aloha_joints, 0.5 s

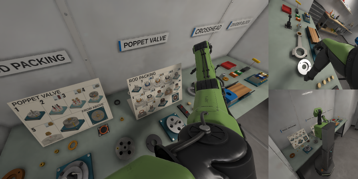R joints 46 58 50 -106 80, 385 -726 183, 1 0 -100, -60 -80 0, 96, tips 15 -17 121, 21 110 122, 4 111 123, -12 111 120. Torso joints 717. Base. Head -26 49. Camera 121 -35 620, 59 -29 -75, -44 -90 0
[0.808, 1.020, 0.877, -1.847, 1.401, 1.00, 0.015, -0.017, 0.121, 0.021, 0.110, 0.122, 0.004, 0.111, 0.123, -0.012, 0.111, 0.120, 0.717, 0.000, 0.000, 0.000, -0.451, 0.849]

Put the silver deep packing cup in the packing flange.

[0.804, 1.022, 0.883, -1.851, 1.402, 1.00, 0.015, -0.017, 0.121, 0.021, 0.110, 0.122, 0.004, 0.111, 0.123, -0.012, 0.111, 0.120, 0.697, 0.000, 0.000, 0.001, -0.451, 0.849]
